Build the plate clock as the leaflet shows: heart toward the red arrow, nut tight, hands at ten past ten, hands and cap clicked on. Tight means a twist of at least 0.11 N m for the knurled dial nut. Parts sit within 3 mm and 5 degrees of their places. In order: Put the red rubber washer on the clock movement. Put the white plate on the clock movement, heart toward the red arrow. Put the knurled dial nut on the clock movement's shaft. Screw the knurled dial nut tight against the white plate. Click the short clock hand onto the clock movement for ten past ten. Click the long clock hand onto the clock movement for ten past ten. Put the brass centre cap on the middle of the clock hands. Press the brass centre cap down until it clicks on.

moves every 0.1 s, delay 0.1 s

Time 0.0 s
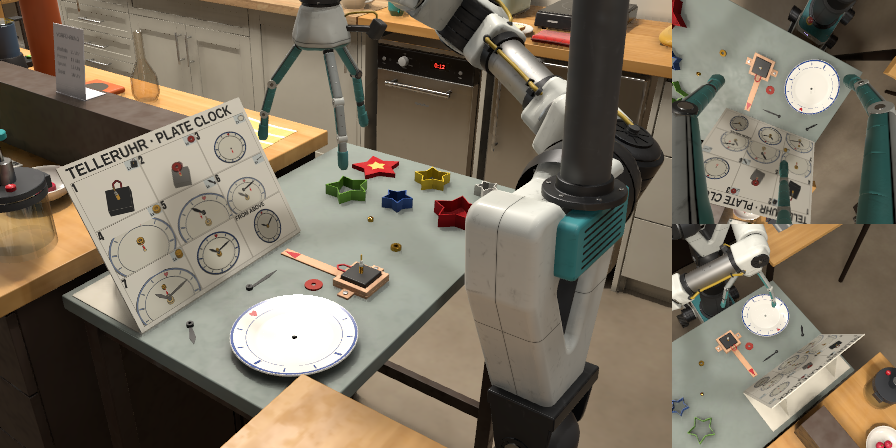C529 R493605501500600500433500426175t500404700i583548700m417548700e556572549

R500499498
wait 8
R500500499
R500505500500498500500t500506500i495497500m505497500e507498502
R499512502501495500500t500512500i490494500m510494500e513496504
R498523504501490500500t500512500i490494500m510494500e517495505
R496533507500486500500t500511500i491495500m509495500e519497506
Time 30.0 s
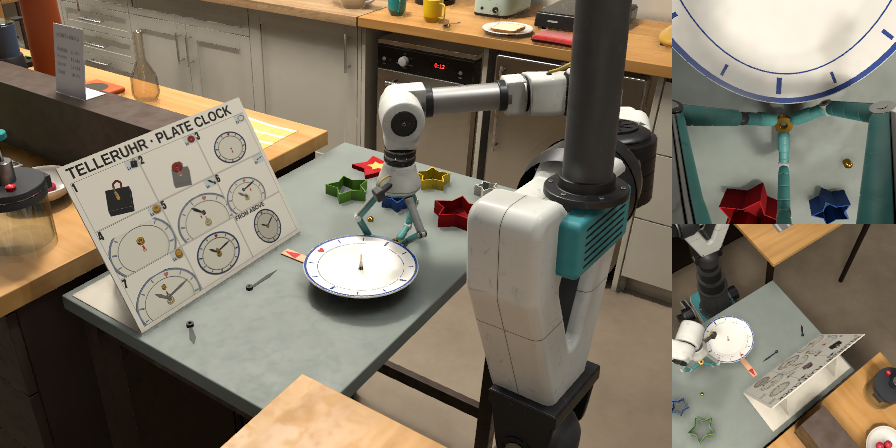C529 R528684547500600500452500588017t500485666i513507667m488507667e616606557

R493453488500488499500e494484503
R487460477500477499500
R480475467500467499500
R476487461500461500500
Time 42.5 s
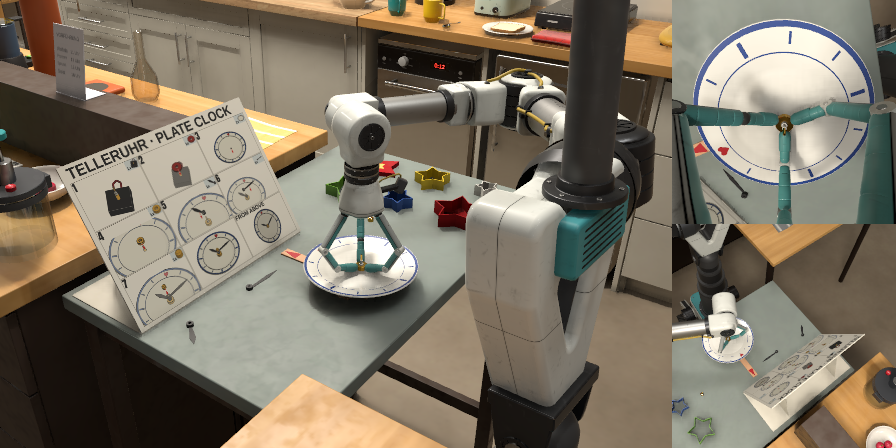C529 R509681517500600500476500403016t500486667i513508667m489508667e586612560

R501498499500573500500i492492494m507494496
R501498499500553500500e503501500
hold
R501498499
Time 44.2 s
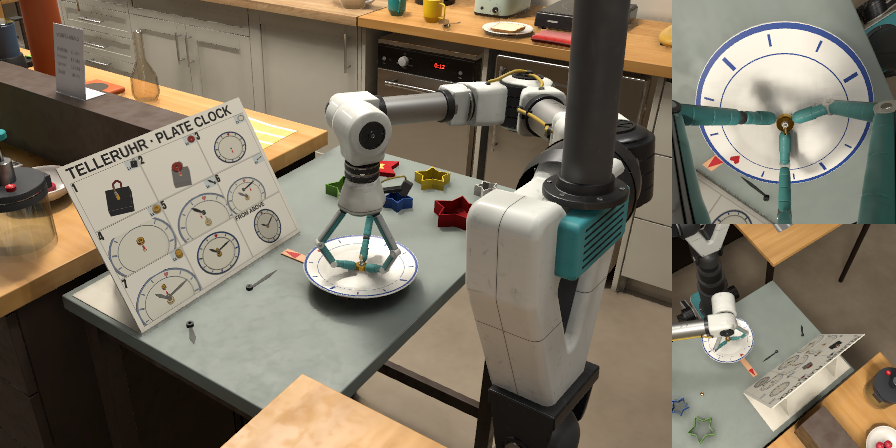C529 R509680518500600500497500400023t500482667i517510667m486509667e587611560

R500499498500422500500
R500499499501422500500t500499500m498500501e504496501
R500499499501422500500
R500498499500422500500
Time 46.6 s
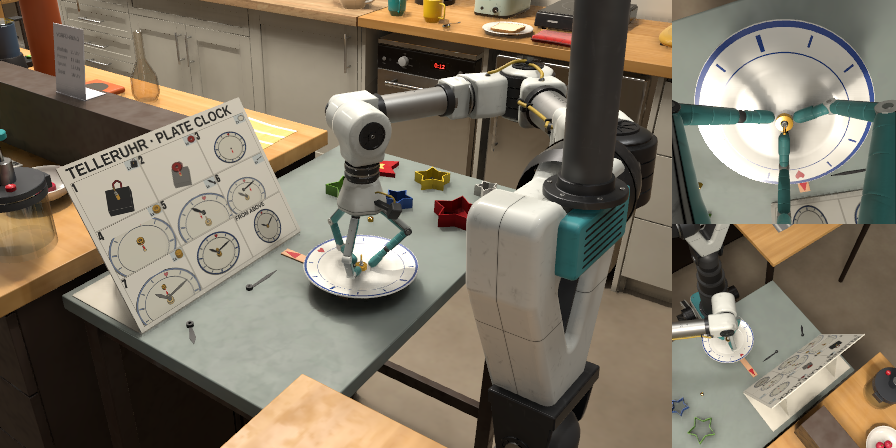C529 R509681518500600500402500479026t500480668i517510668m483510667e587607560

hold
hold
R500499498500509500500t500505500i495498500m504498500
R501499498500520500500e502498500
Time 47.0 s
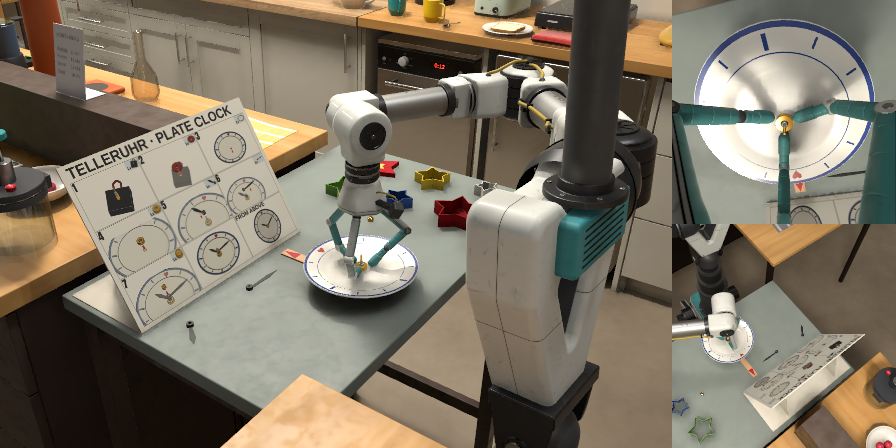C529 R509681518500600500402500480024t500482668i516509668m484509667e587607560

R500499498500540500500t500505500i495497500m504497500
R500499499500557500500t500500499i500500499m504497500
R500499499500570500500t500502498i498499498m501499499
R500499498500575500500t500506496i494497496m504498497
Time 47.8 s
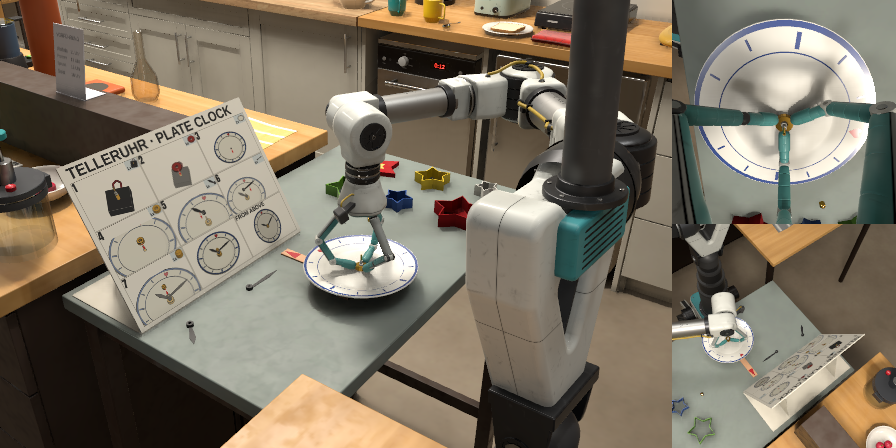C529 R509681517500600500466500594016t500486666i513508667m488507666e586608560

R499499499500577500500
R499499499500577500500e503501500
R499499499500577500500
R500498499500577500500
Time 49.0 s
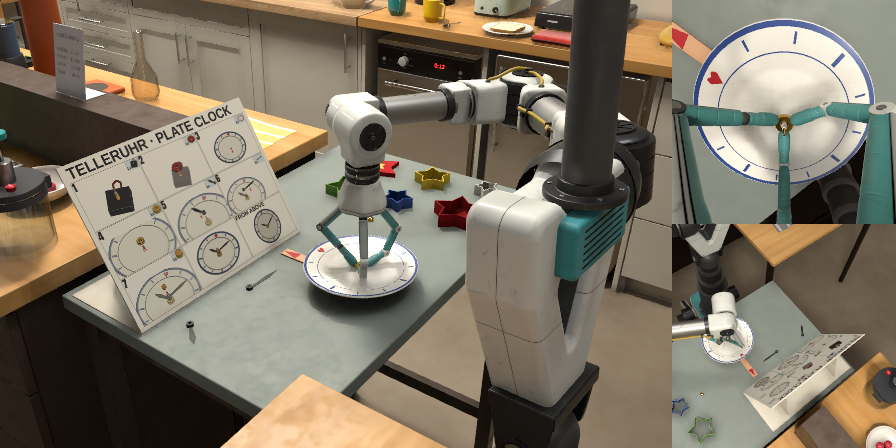C529 R509681517500600500575500434016t500486666i513509667m488507667e587611560

R501499499500577500500t500507497i491492495m509495495
R501499499500577500500
R501499499500577500500
R501499499500577500500e503503500
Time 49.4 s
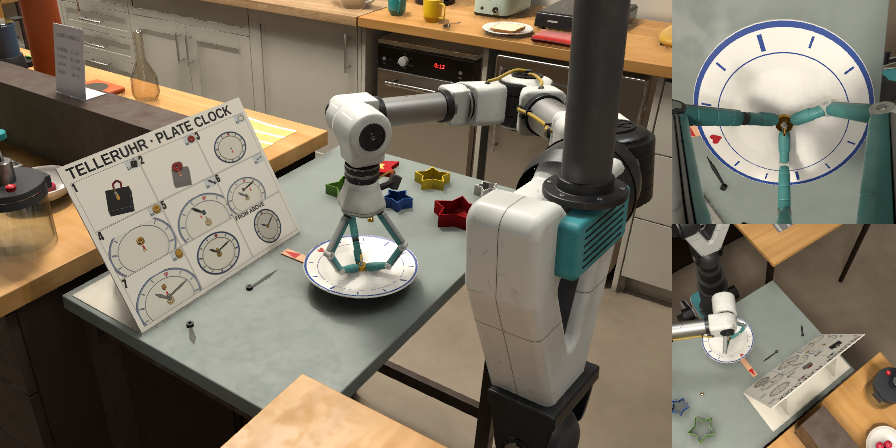C529 R509681517500600500498500400016t500486667i513508667m488508667e586612560

R501499499500577500500
R501499499500574501500
R500499499500553501500
R500499499500530500500
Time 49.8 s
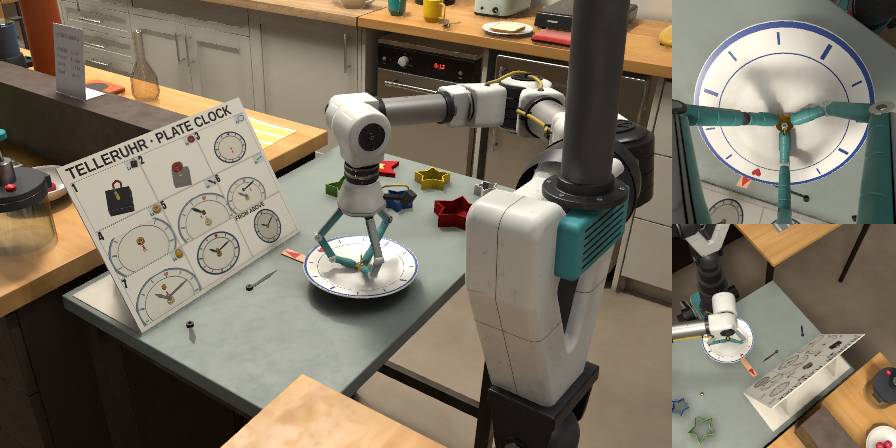C529 R509681518500600500431500428016t500486667i513508667m488508667e586613560

hold
R500499498500503500500
hold
hold
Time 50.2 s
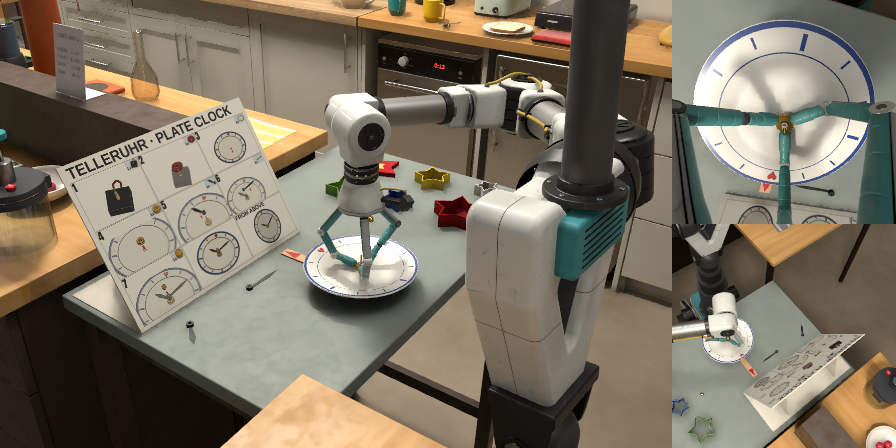C529 R509681518500600500420500441016t500486667i513508668m488508667e586614560

R501498498500491500500t500503498i495496497m504497497
R501497498500480500500t500501500i500500501m501500500
R501497499500460500500t500499500i501500500m499501500
R500497499500442500500t500498500i502500500m499501500e503494501
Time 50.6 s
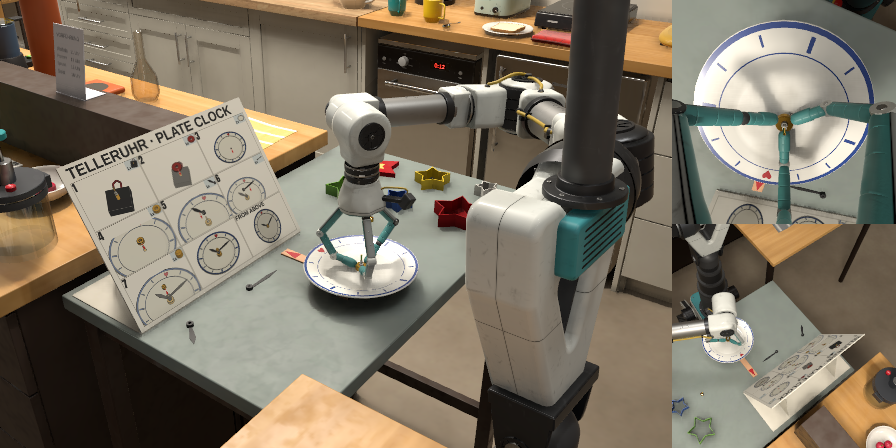C529 R509681517500600500433500426018t500485667i514509668m487508667e586613560

R500498499500430500500t500498499i502500499m499501499
R500498499500425500500t500497500i502501500m498502500
R500499498500423500500i502501500
R500499498500422500500t500498501m497501501
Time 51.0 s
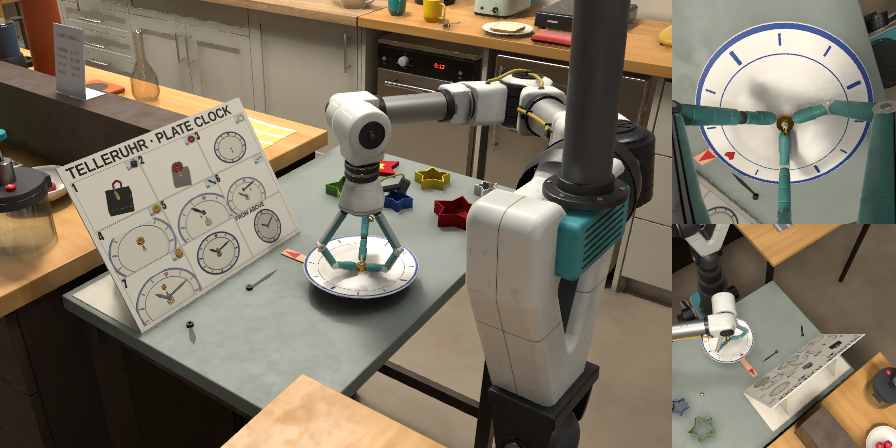C529 R509680518500600500508500400024t500482667i517510668m485510667e587612560

R500499498500422500500e503495501
R500499498500422500500
R500498499500422500500
R500499499500422500500
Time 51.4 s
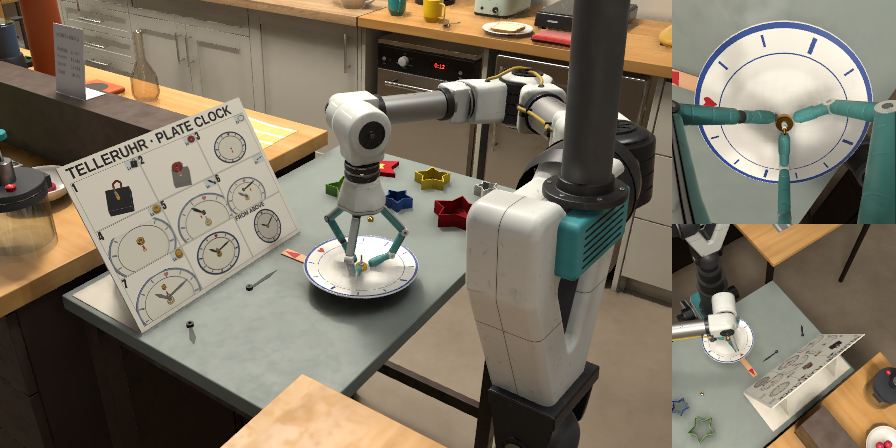C529 R509680517500600500582500443026t500481668i517510668m483510667e586610560

R500499499500422500500
R500499499500422500500e504496501
R500499499500422500500t500499500
R500498499500422501500
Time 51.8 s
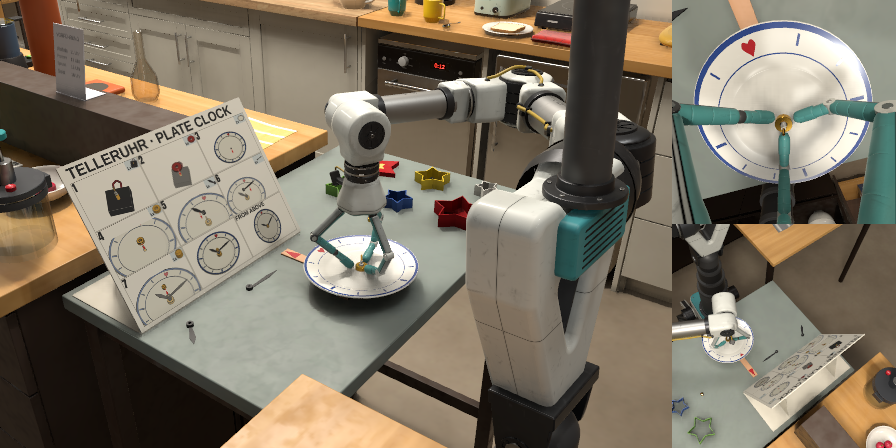C529 R509680518501600500596500528026t500480668i517510668m483510667e586610560

R500498498500422501500
R500499498500422500500
R500499499500422500500e502496500
R500499499500422500500
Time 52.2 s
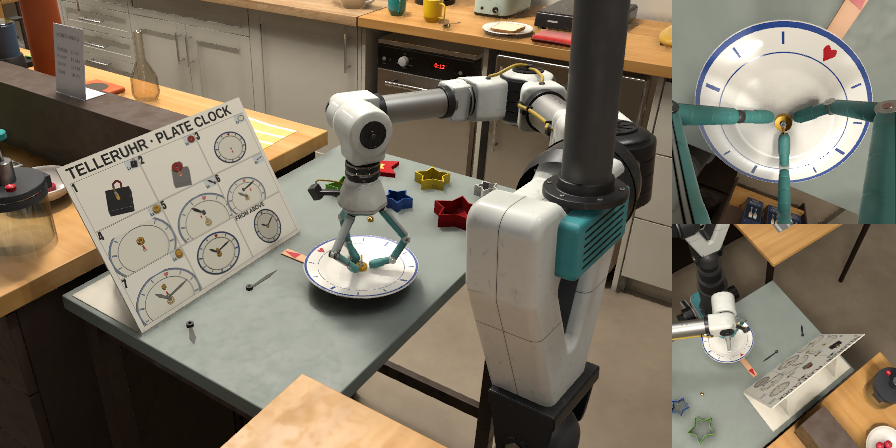C529 R509680517500600500539500592027t500480668i517510668m483510667e586609560

R500499499500422500500
R500499498500422500500
R500499498500422500500
R500499499500422500500e502496500
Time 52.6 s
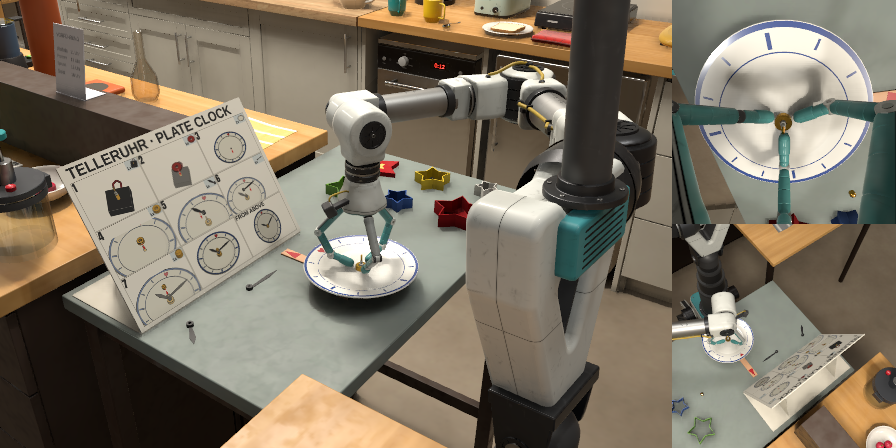C529 R509680517500600500453500588027t500480668i517510668m483510667e586608560

R500498499500422500500
R500498499501423500500
R500500498501426500500
R500501498500432500500
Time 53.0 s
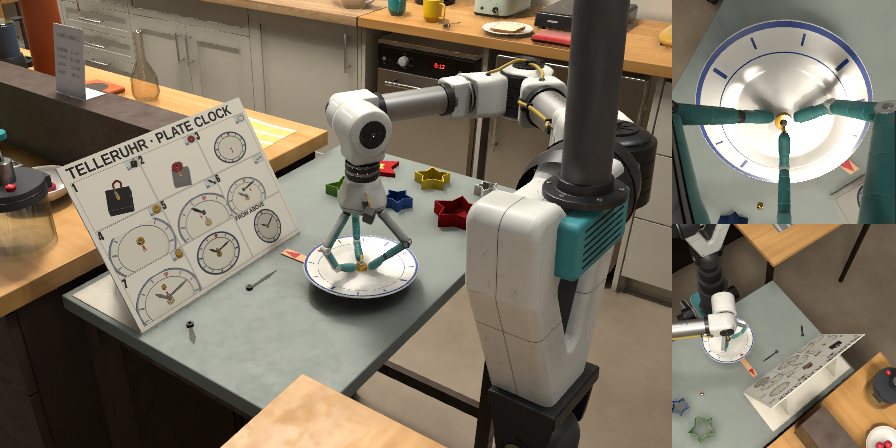C529 R509680518500600500402500520027t500480668i517510668m483510667e586607560

R500501498500452500500
R500500499
hold
hold
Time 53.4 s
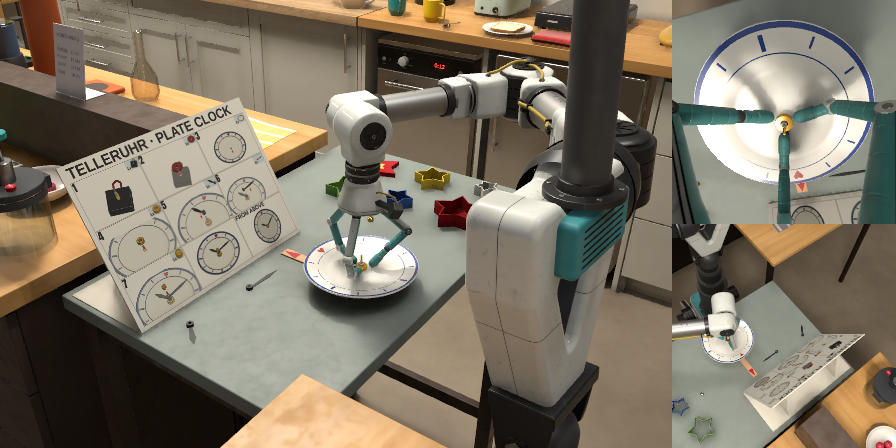C529 R509681517500600500402500480027t500480668i517510668m483510667e587607560

hold
hold
R500499498500508500500t500505500i495497500m504497500
R500499498500520500500e502498500
R500499498500540500500t500505500i495497500m504497500
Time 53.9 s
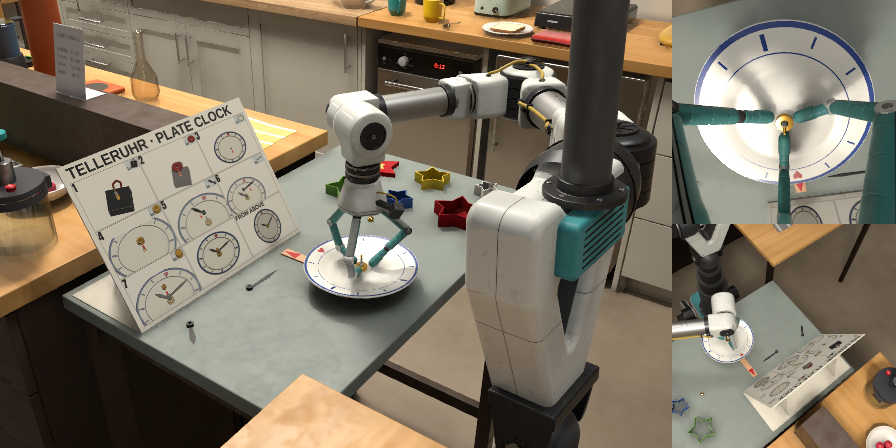C529 R509681517500600500402500483021t500483668i515508668m485508668e587607560

R500499499500557500500t500501500i500500499m504498500
R500499499500569500500t500502499i497499498m502499499
R500499499500575500500t500506496i493496495m505497496
R500499498500577500500t500509494i489494494m508495494e502501500
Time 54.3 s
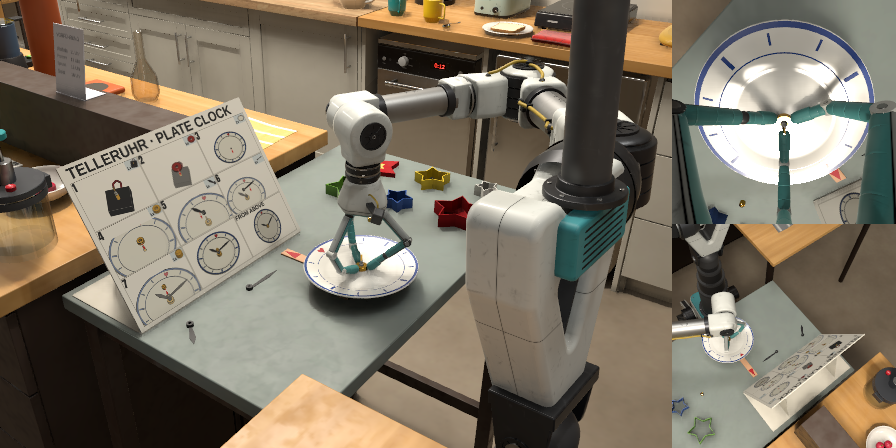C529 R509681517500600500410500544018t500484668i514508668m488507668e587608560

R500499498500577500500m508495495
R500499499500577500500t500507497
R500499499500577500500t500505498m509495495
R500500499500577500500
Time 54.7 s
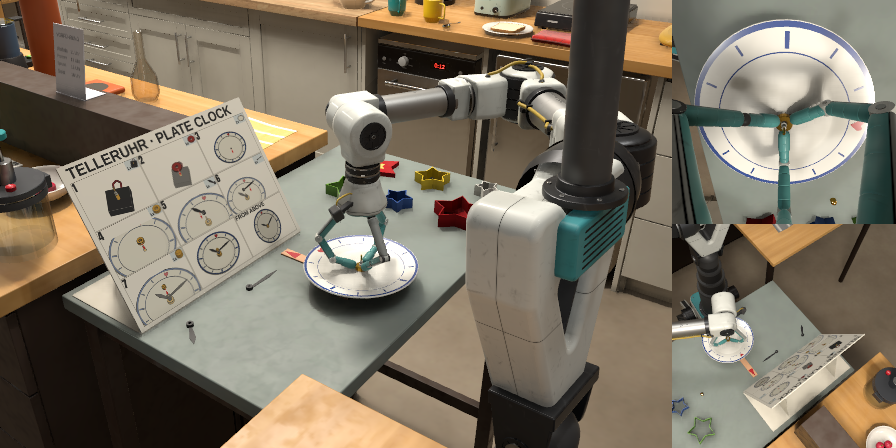C529 R509681517500600500477500597015t500487665i513508668m488507667e586609560

R500500499500577500500e504501500
R500500499501577500500
R500499499501577500500
R500499499500577500500
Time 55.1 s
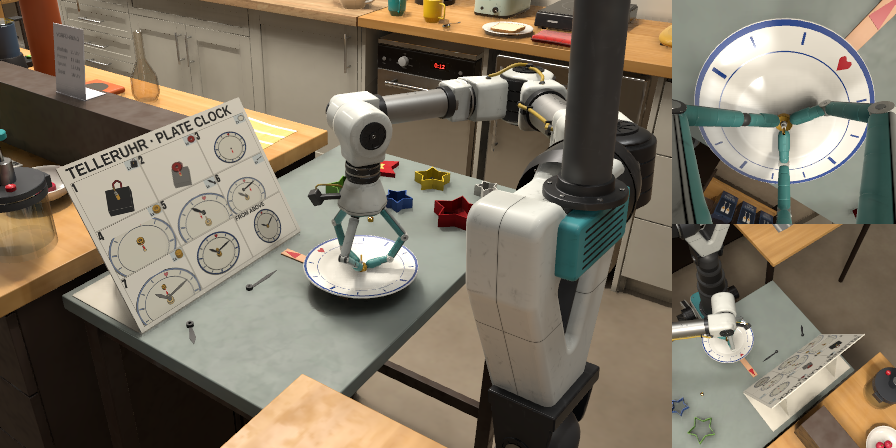C529 R509681517500600500560500580015t500487665i513507668m488507667e586609560

R500499499500578500500
R500499499500578500500
R500499499500578500500e503501500
R500499499500577500500
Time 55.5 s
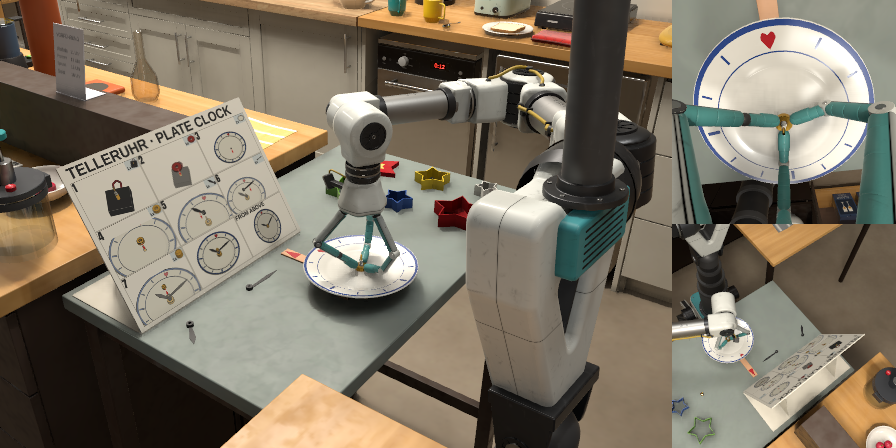C529 R509681517500600500600500505015t500487665i513507668m488507667e587611560

R500499499500577500500
R500499499500577500500
R500499499500577500500
R500499499500577500500
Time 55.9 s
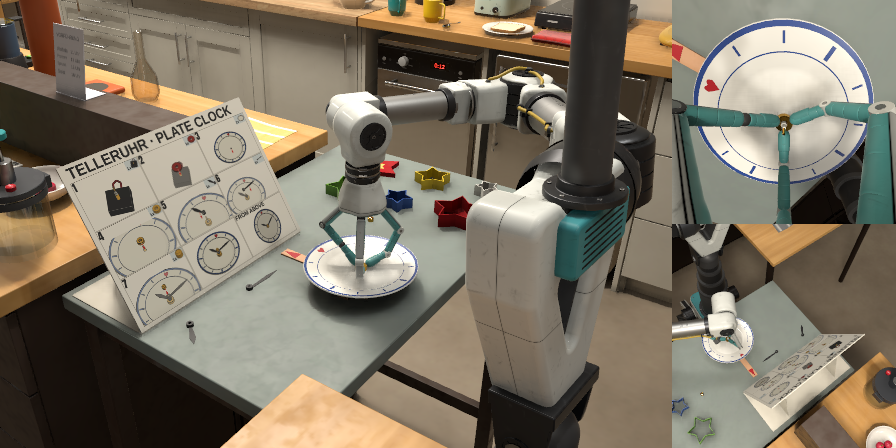C529 R509681517500600500568500426015t500487665i513508668m488507667e587612560

R500499499500577500500e502502500
R500499499500577500500
R500499499500577500500
R501499499499577500500
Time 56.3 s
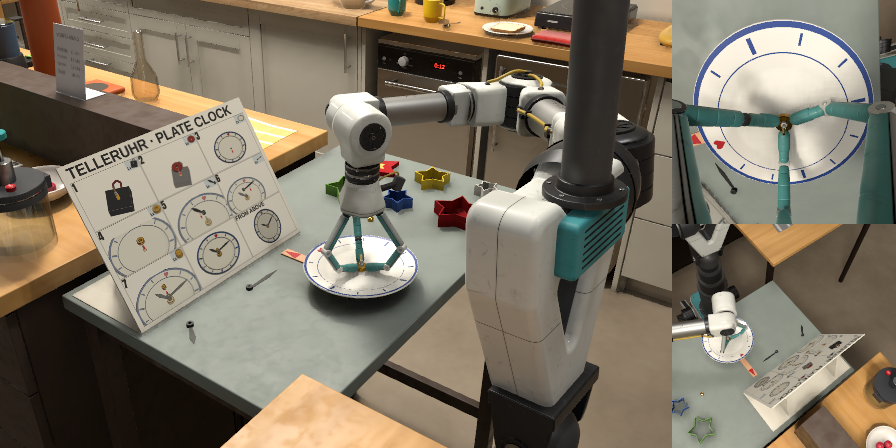C529 R509681517500600501487501401015t500487665i513508668m488507667e586613560

R501499499500574500500
R501499499500553500500
R500499499500530500500
Re503499500
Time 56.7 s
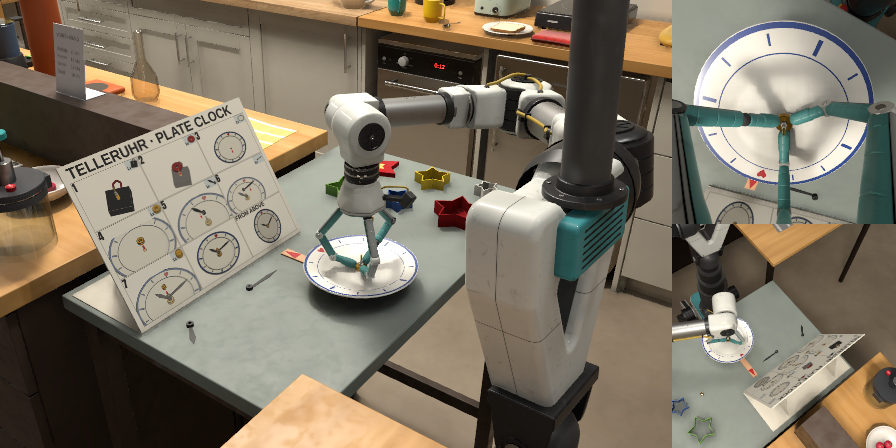C529 R509681517500600500423501436015t500488665i513508668m488507667e586614560

hold
hold
hold
R501498499500491501500t500503499i495497497m504497497
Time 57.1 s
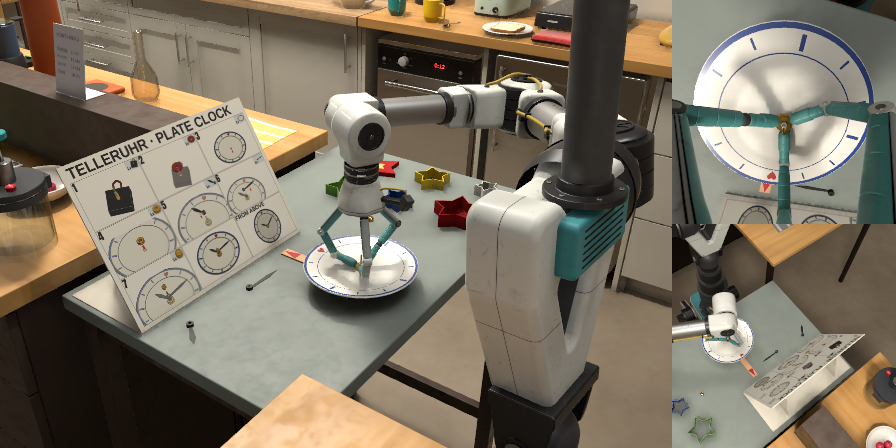C529 R509681517500600500419500441015t500488665i513508668m488507667e586614560

R501498499500479501500t500500501i499500500m501500500
R501497499500460500500t500499500i501500500m499501500
R500498499500442500500t500498500i502500500m499501500
R500499499500430500500t500497500i502500500m498501500e501495500
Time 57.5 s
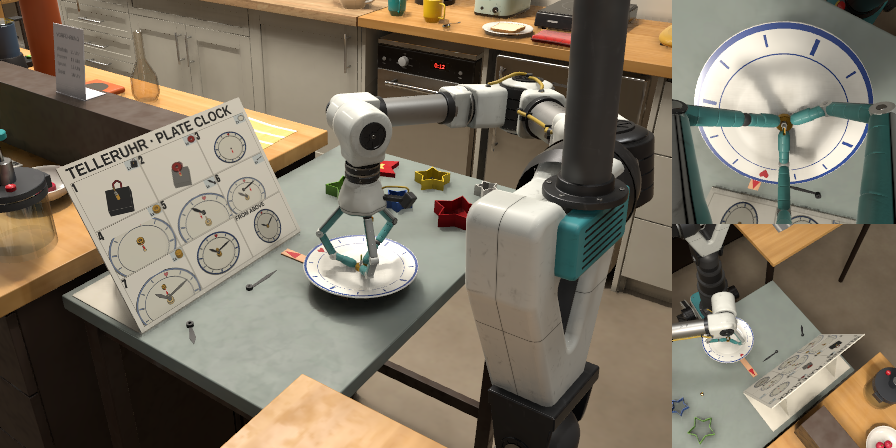C529 R509680517500600500433500426016t500488665i513509668m487508667e587613560

R500499498500424500500t500497500i503501500m498502500
R500498498500423500500m498502500
R500499498500422500500i502501500m498501500
R500499498500422500500t500498502e502496500
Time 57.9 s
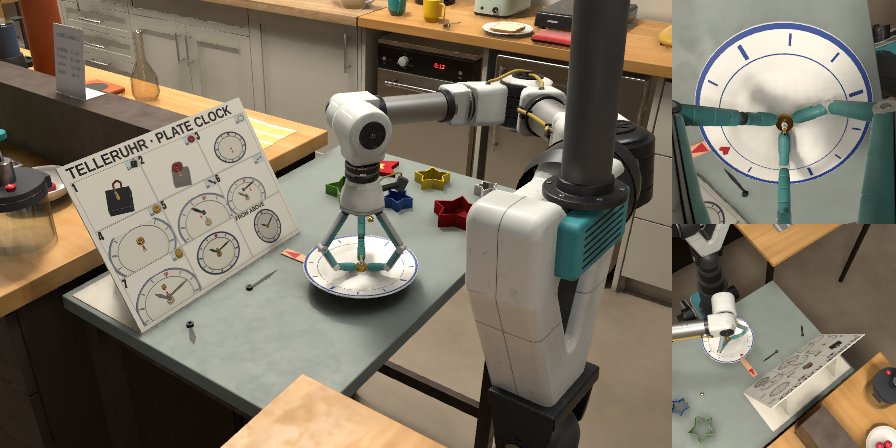C529 R509680517500600500519500402023t500484665i517509668m484510667e587612560

R500499499500422500500t500497502
R500498499501422500500
R500498499501422500500
R500499498500422500500t500499501
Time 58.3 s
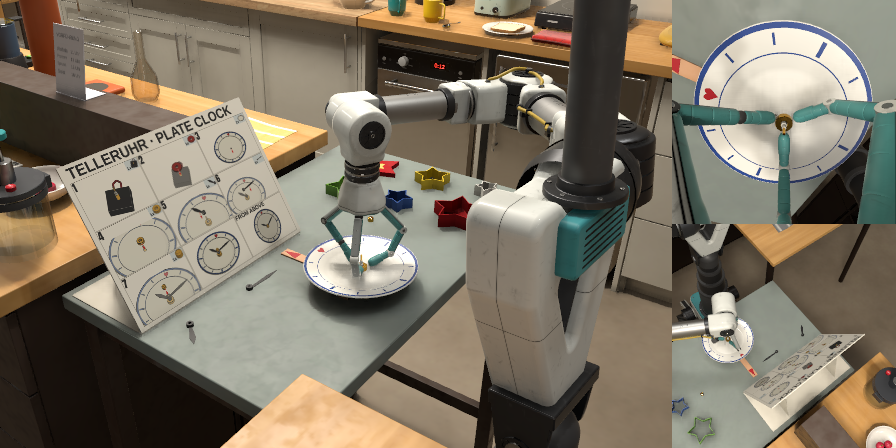C529 R509680518500600500588500453026t500481667i517510668m483510668e586611560

R500499498500422500500e504496501
R500499498500422500500
R500499499500422500500
R500498499500422500500
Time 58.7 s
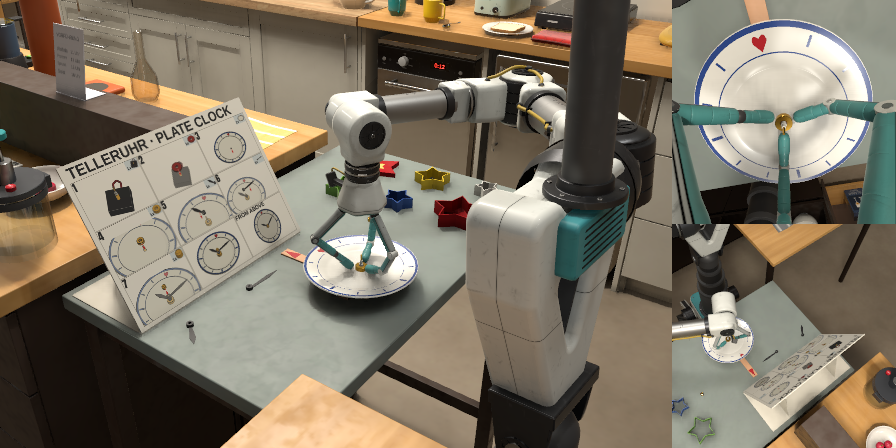C529 R509680517500600500592500539027t500480668i517510668m483510668e586610560

R500499499500422500500e503496500
R500499499500422500500
R500499499500422500500
R500499499500422500500
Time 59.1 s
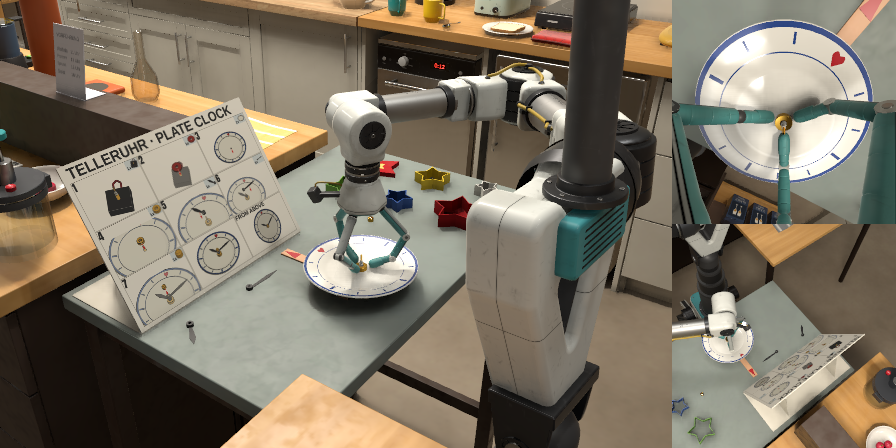C529 R509680517500600500528500596027t500480668i517510668m483510668e586609560

R500499499500422500500
R500498498500422500500e502498500
R500498498500422500500
R500498498500422500500
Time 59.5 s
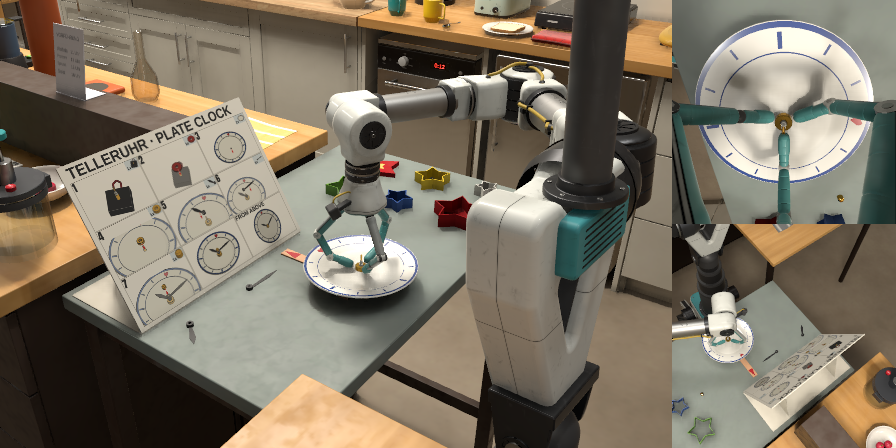C529 R509680517500600500443500582027t500480668i517510668m483510668e587608560

R500499499500423500500e502496500
R500501499501426500500
R500502499501432500500
R500502498500452500500
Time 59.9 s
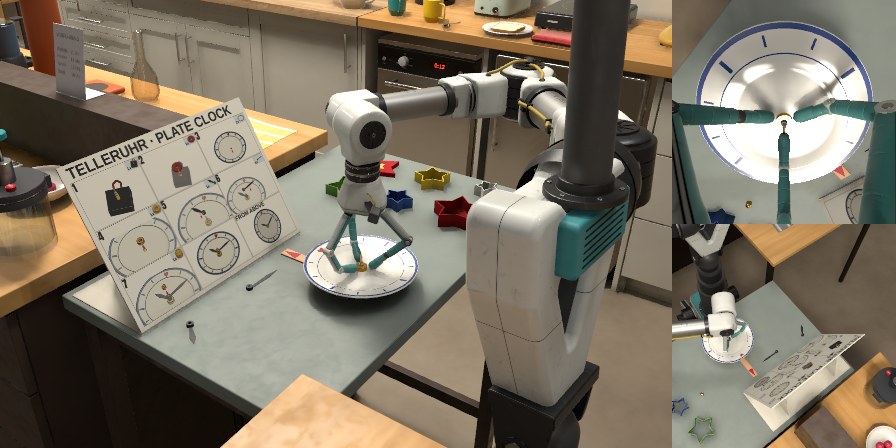C529 R509680517500600500402500520027t500480668i517510668m483510668e587607560

hold
hold
hold
hold
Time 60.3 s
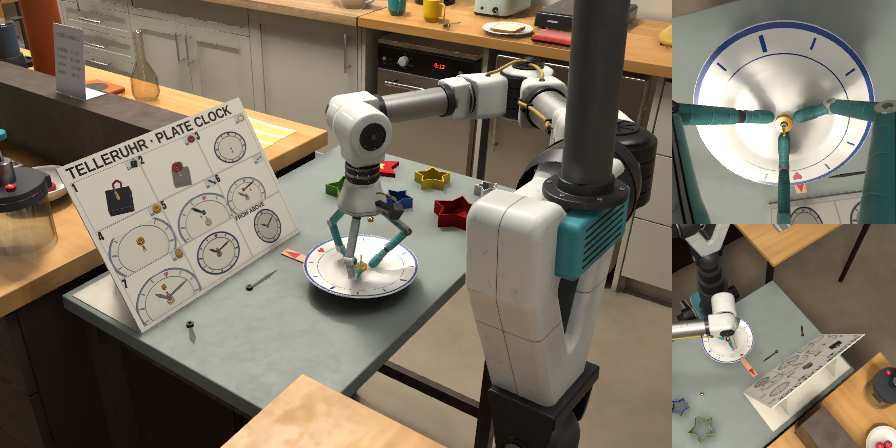C529 R509681517500600500402500479027t500480668i517510668m483510668e587607560

R500499499501500500500
hold
hold
hold
R500498499500509500500t500505500i495497500m504497500
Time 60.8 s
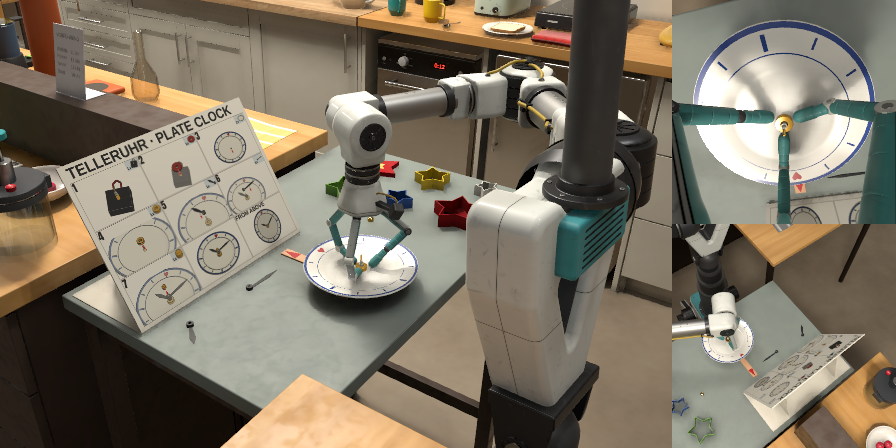C529 R509681517500600500402500478027t500480668i517510668m483510668e586607560

R500498499500520500500
R500499499500539500500t500505500i495497500m504498500
R500499499500555500500t500500499i500500499m505498500e503501500
R500499498500566500500t500503498i496499497m503498498
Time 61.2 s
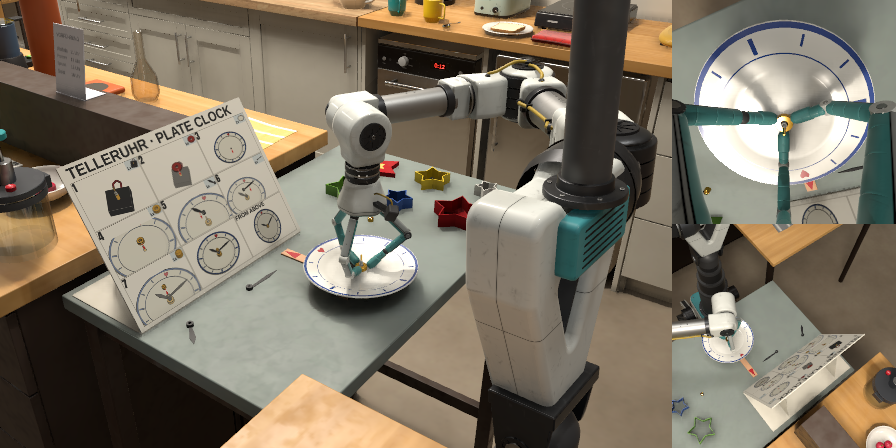C529 R509681517500600500400500498019t500484668i514507669m487508668e586608560

R500499498500571500500t500506496i492497495m505496496
R500499498500573500500t500509495i489494494m508495494
R500499498500574500500m508495495e505502501
R500499499500574500500t500507497
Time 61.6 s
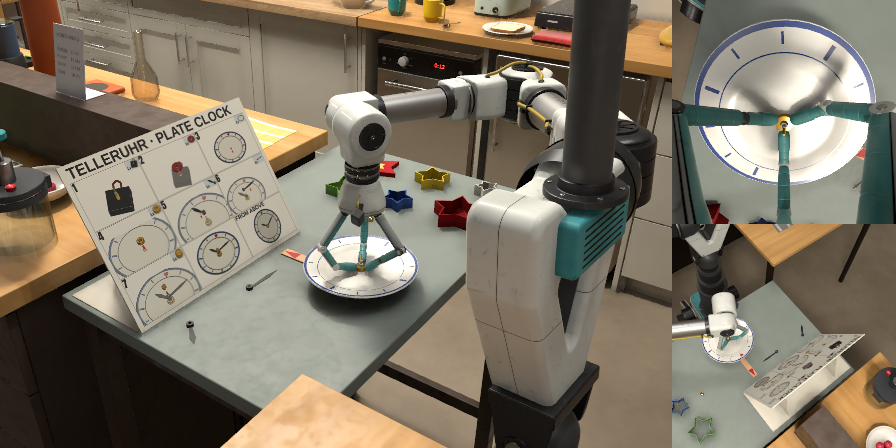C529 R509681517500600500434500575016t500486665i513508667m488507667e586609560

R500499499500574500500
R500499499501574500500m509495495
R500500499501574500500
R500500499501574500500e503502500
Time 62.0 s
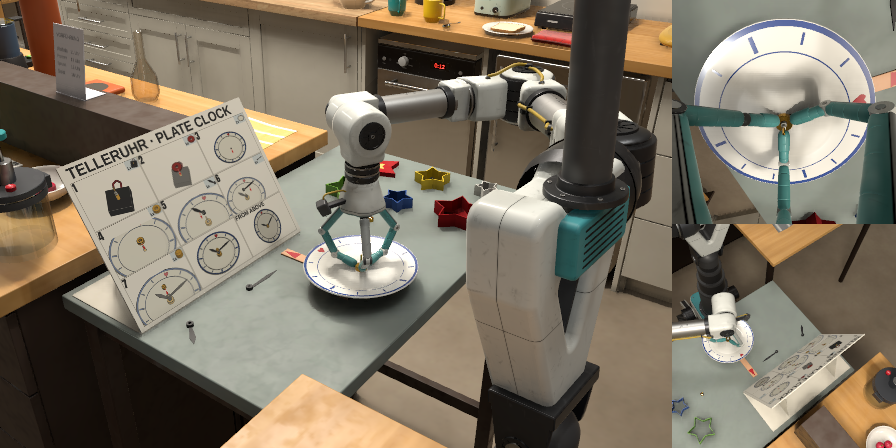C529 R509681517500600500513500599015t500487665i513507668m488507667e586609560

R500500499500574500500
R500500499500574500500
R500500499500574500500
R500500499501574500500e502502500
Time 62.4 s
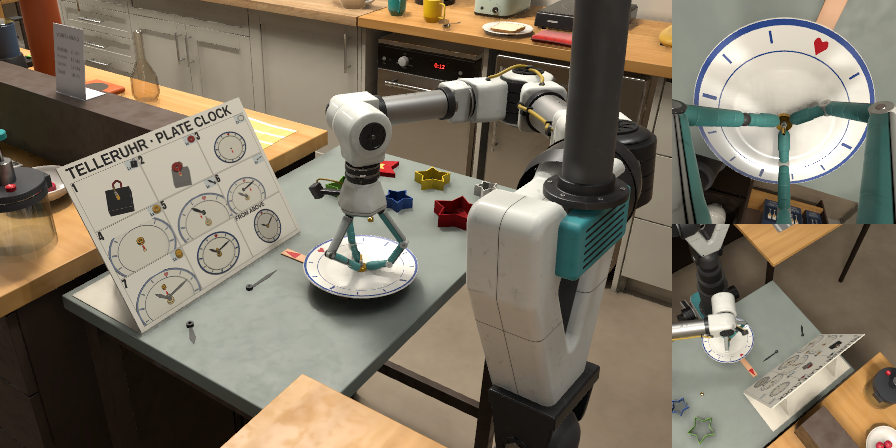C529 R509681517500600500576500565015t500487665i513507668m488507667e587610560

R500500499501574500500
R500500499501574500500
R500500500500574500500
R500500500500574500500
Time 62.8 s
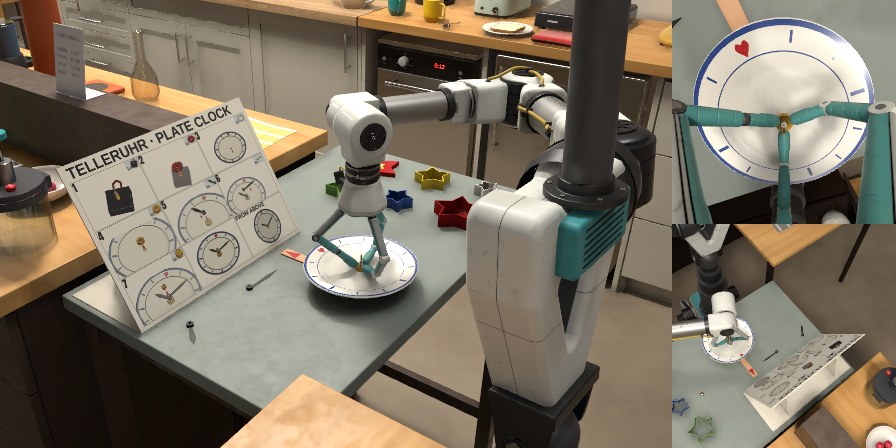C529 R509681517500600500597500477015t500487665i513507668m488507667e586611560

R500500500500574500500e503502500
R500500500500569500500
R501500500500562500500
R501500500499554500500t500505498i489496494m507492495
